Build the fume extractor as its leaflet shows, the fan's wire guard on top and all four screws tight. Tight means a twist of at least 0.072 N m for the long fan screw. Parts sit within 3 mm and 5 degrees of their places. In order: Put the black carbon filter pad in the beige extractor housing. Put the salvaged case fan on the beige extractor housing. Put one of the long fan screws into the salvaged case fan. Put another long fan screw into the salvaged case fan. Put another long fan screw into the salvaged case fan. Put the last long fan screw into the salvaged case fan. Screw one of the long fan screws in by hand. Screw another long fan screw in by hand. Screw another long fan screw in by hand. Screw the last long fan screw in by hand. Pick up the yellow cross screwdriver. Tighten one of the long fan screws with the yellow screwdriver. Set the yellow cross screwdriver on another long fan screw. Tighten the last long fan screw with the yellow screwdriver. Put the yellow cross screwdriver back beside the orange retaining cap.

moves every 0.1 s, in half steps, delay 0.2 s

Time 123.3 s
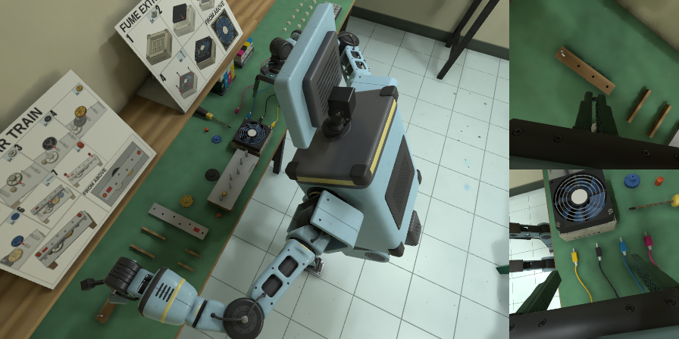C561 R510749466477586455410499544110e592721518 L396746282462593502504500600008e489708257

L547486588502514499500
L549488587500514500500
L547486586499514498500
L547486586501514497500
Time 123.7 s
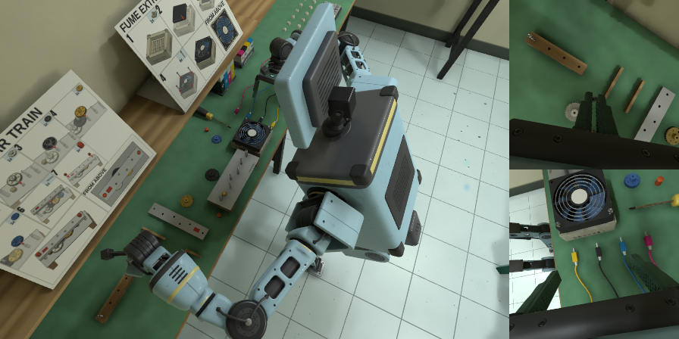C561 R510749466477586455410499544110e592721518 L407742302462592506514500599008e490707256

L547486586502514499500
L547486586500514500500
L547486588500514500500e478476524
L547486588500516500500
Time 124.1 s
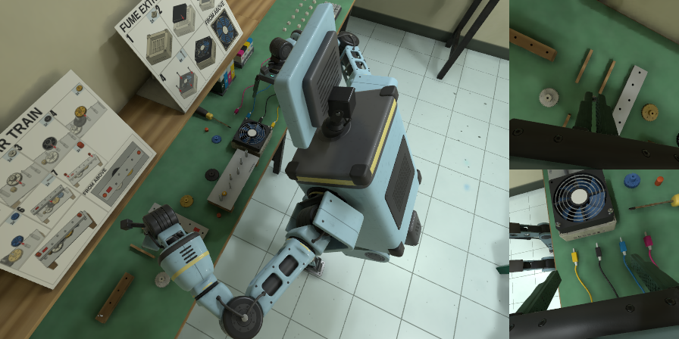C561 R510749466477586455410499544110e592721518 L418739321463593509524500597008e488705259

L549486587502516499500
L549488587501514497500
L549488587500514500500
L549488587500514500500e471470545
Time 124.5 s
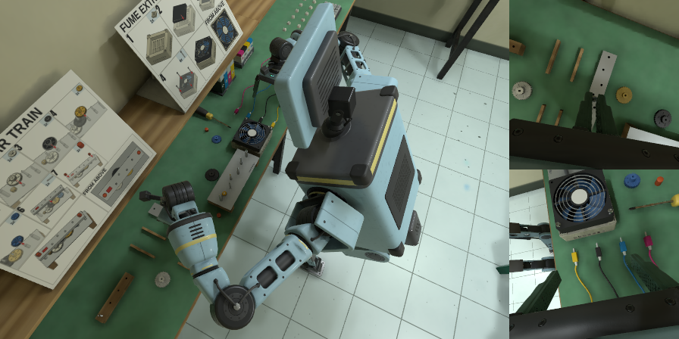C561 R510749466477586455410499544110e592721518 L428736340464592513534500594008e482700265

L547490588500516500500e471468550
L547492588500520500500e471472554
L549498587500522500500e472476556
L550502585502522499500e474480560
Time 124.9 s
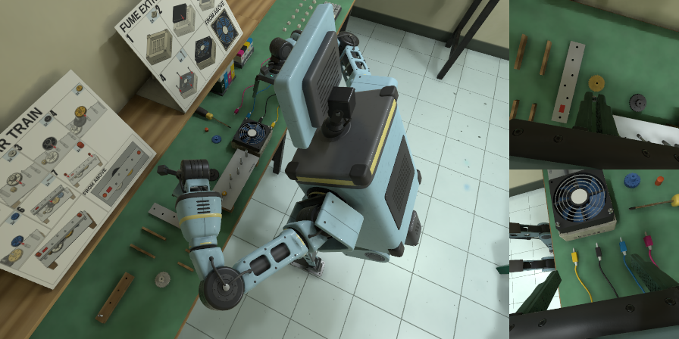C561 R510749466477586455410499544110e592721518 L437734356466593516543500591008e476694275

L551504586502522499500e474482561
L551504586500522500500e475482568
L549504587500524500500e477484571
L549502587502524499500e481486574
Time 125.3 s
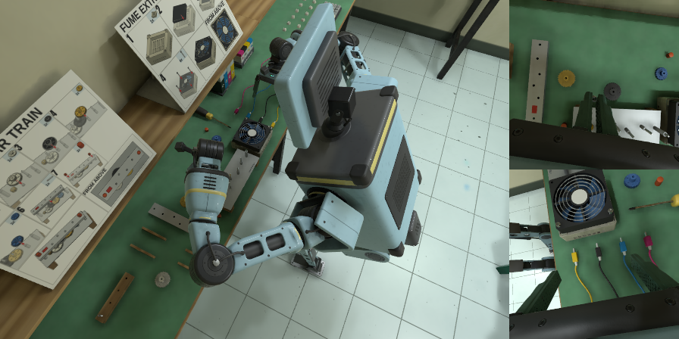C561 R510749466477586455410499544110e592721518 L449734377469593522558500582008e470690288

L550502585502522499500e485486579
L551504586500522500500e487488578
L551504586500522500500e490490580
L549506583500522500500e494494579
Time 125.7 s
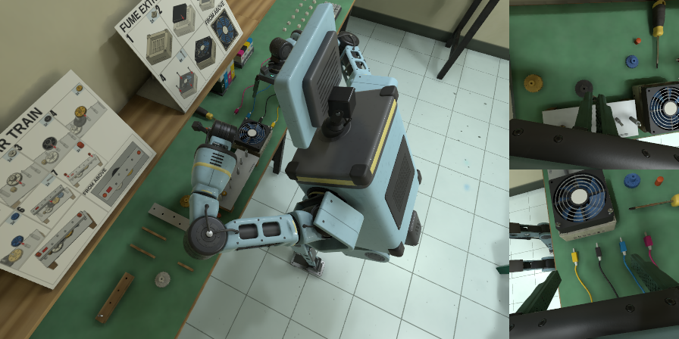C561 R510749466477586455410499544110e592721518 L459734393473593526570500572008e465686304

L541512571500518500500e498496568
L533518559502514499500
L525524548
L518530538
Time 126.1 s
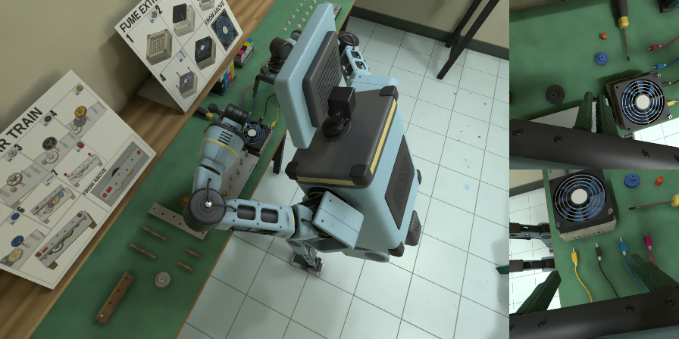C561 R510749466477586455410499544110e592721518 L470736413478593530581500559008e464684321

L516534532501502502500
L515534531
L511526523500500500500
L506518517
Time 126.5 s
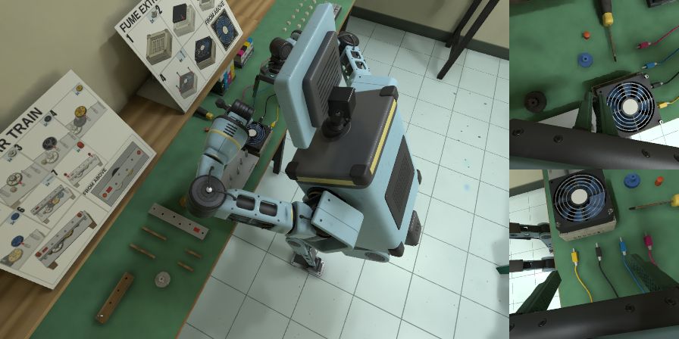C561 R510749466477586455410499544110e592721518 L475742422479593531583500556008e464687331

L504510509
hold
hold
L500500500
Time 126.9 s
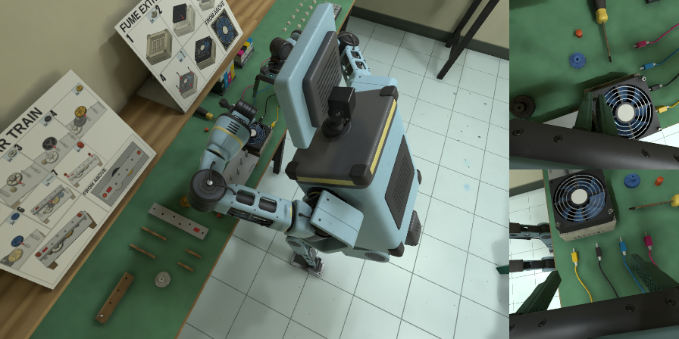C561 R510749466477586455410499544110e592721518 L477747426479593531583500556008e464689336

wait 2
L499502498
L499504498
L499506498
L499506498
L499506498
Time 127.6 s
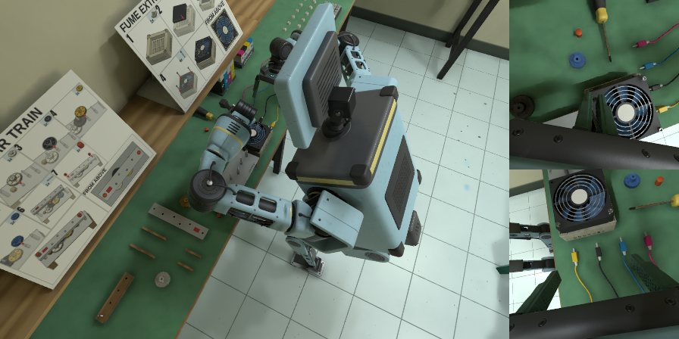C561 R510749466477586455410499544110e592721518 L477747426479593531583500556008e464689335

L500508500
L500510500
L500508500
L500504500
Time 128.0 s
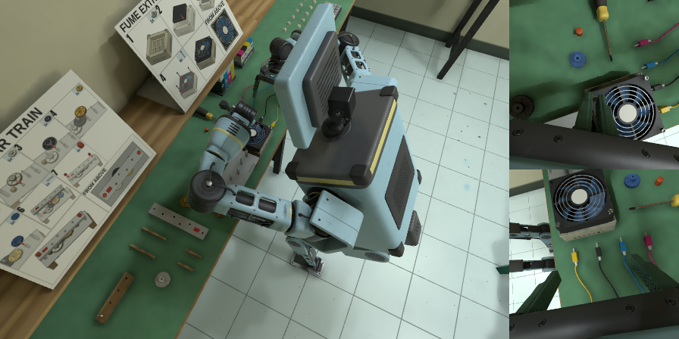C561 R510749466477586455410499544110e592721518 L477748425479593531583500556008e463690335

L500502500
hold
hold
hold
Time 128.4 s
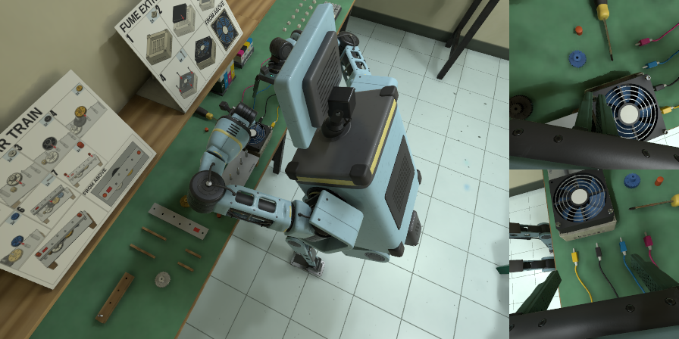C561 R510749466477586455410499544110e592721518 L477750425479593531583500556008e463691335

L500502500
L500506500
L500508500
L501510502
L500510500
L500512500e501498502
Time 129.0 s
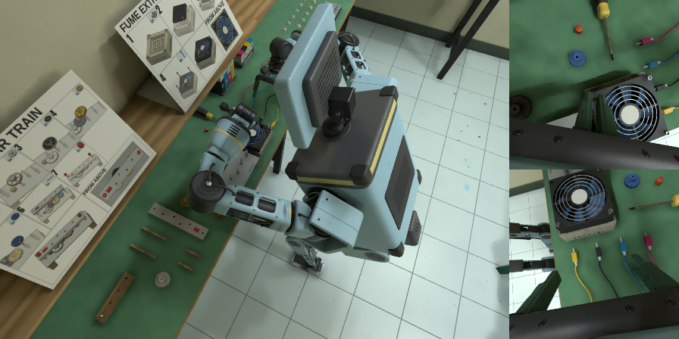C561 R510749466477586455410499544110e592721518 L477751425479593531583500556008e463691336

L500512500
L500510500
L500508500
L500506500
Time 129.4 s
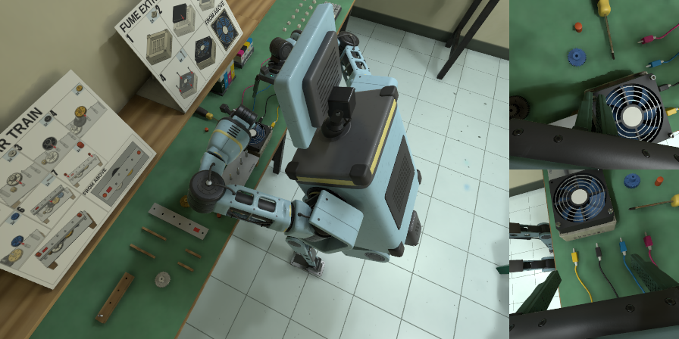C561 R510749466477586455410499544110e592721518 L477753425479593531583500556008e463692336

hold
hold
hold
L500500500500500500516
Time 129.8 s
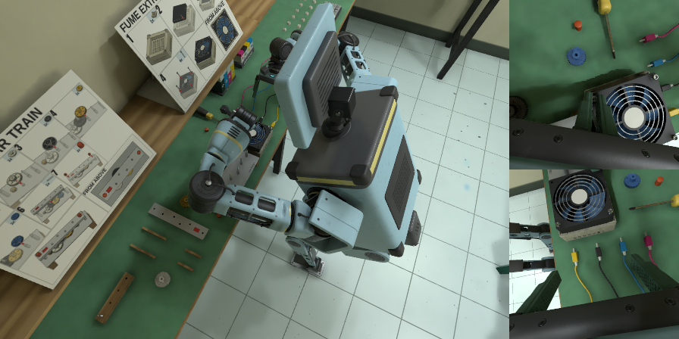C561 R510749466477586455410499544110e592721518 L477755425479593531583500556008e463692336

hold
hold
hold
hold
hold
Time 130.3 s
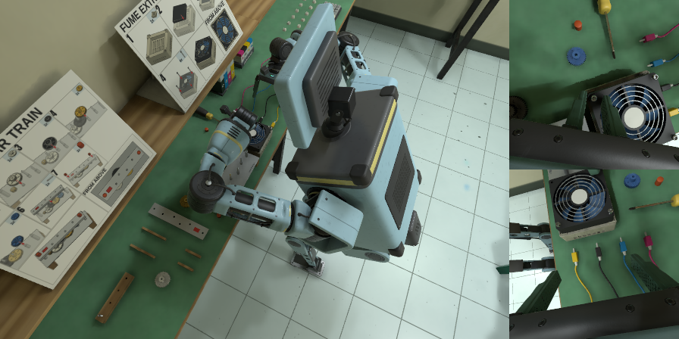C561 R510749466477586455410499544110e592721518 L477755425479593531583500556024e463692336

L500492500
L499482498
L496470495
L492464488500498500500
L485464469500494500500
L478468451500490500500
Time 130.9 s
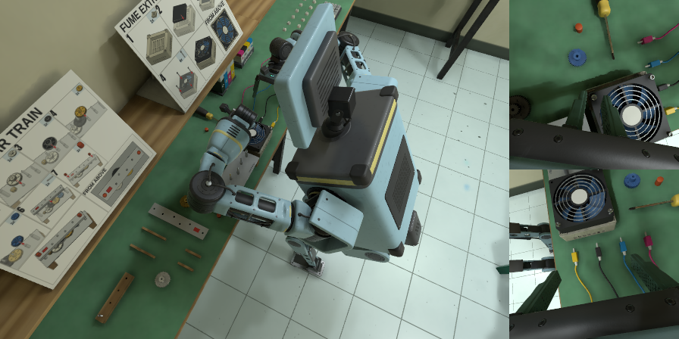C561 R510749466477586455410499544110e592721518 L477752425479593531583500556024e463691335

L470470434500486500500e501480435
L463474425500484500500
L458480418500484500500
L455486413500482500500
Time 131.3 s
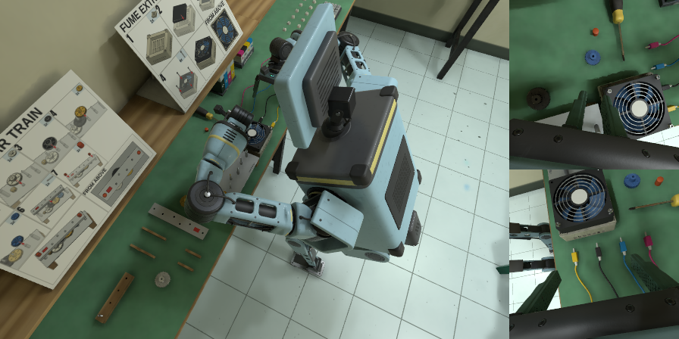C561 R510749466477586455410499544110e592721518 L472744415477593530579500562024e463687325

L451490408498482501500e512504410
L450494407498480501500e516508410
L449496405499480498500e521514410
L448498403499480498500e524520413
